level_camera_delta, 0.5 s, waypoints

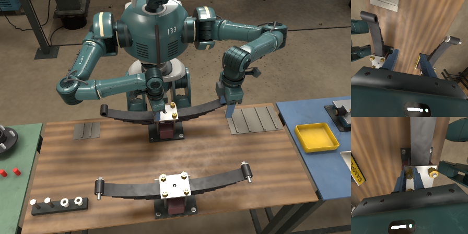R -71 860 717, 0 100 0, -31 0 95, 18. L 182 691 616, 0 100 0, 14 0 -99, 57. Base. Camera 1004, 1 77 64, 100 -1 0

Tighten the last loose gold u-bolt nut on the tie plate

R500500499500635500482 L500501499500501501500 B500500500
